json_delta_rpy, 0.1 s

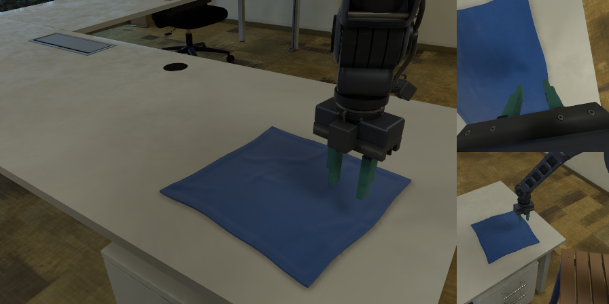R 501 514 78, 0 -1 -100, 54 -84 0, 40. Camera 262 68 441, 11 84 -53, 99 -16 -4

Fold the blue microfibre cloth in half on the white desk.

{"arm": {"position": {"x": 3.3, "y": -1.1, "z": -4.9}, "rotation": {"roll": 0.1, "pitch": -0.4, "yaw": 0.7}}}
